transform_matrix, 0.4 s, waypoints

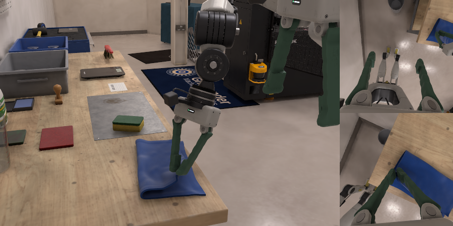R 537 -291 67, 35 17 -92, 55 -83 6, 4. L 433 -33 315, 0 0 -100, 0 -100 0, 124. Camera 744 380 490, -25 -89 -37, -96 27 -1
right matrix: 0.758 0.549 0.352 0.537 0.526 -0.834 0.167 -0.291 0.386 0.058 -0.921 0.067; gripper: 0.004
left matrix: 1.000 0.000 -0.001 0.433 0.000 -1.000 0.001 -0.033 -0.001 -0.001 -1.000 0.315; gripper: 0.124

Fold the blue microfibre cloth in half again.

right matrix: 0.756 0.549 0.356 0.535 0.527 -0.834 0.167 -0.290 0.388 0.061 -0.920 0.067; gripper: 0.006
left matrix: 1.000 0.000 -0.001 0.432 0.000 -1.000 0.000 -0.033 -0.001 0.000 -1.000 0.316
